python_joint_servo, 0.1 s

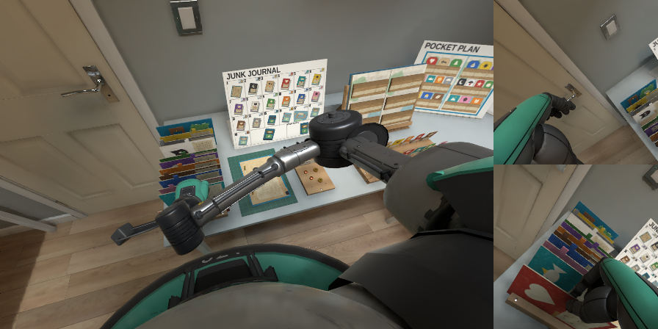R joints 64 12 -102 120 19 -103 106, 296 78 106, 7 0 -100, 100 1 7, 0, tips 15 40 125, 16 55 126, 7 43 74, -10 40 66, -21 39 59. L joints 104 70 -57 115 86 -102 43, 407 274 507, 0 0 -100, -100 0 0, 96, tips 15 12 123, 21 -106 124, 4 -106 125, -13 -107 122, -28 -104 102. Torso joints 358. Base. Head -14 54. Camera 83 -18 577, 54 -14 -83, -25 -97 1
right.servo_j([1.115, 0.206, -1.780, 2.091, 0.332, -1.796, 1.859])
right.gripper.move(0.000)
right.move_thumb(0.015, 0.040, 0.125)
right.move_index(0.016, 0.055, 0.126)
right.move_middle(0.007, 0.043, 0.074)
right.move_ring(-0.010, 0.040, 0.066)
right.move_little(-0.021, 0.039, 0.059)
left.servo_j([1.812, 1.217, -1.003, 2.016, 1.505, -1.777, 0.750])
left.gripper.move(0.096)
left.move_thumb(0.015, 0.012, 0.123)
left.move_index(0.021, -0.106, 0.124)
left.move_middle(0.004, -0.106, 0.125)
left.move_ring(-0.013, -0.107, 0.122)
left.move_little(-0.028, -0.104, 0.102)
torso.move(0.358)
base.move(0.000, 0.000, 0.000)
head.move(-0.249, 0.947)

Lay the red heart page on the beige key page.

right.servo_j([1.126, 0.205, -1.770, 2.102, 0.346, -1.806, 1.857])
right.move_thumb(0.015, 0.049, 0.122)
right.move_index(0.018, 0.047, 0.123)
right.move_middle(0.007, 0.043, 0.072)
right.move_ring(-0.010, 0.040, 0.064)
right.move_little(-0.021, 0.039, 0.058)
left.servo_j([1.811, 1.218, -1.003, 2.017, 1.505, -1.776, 0.750])
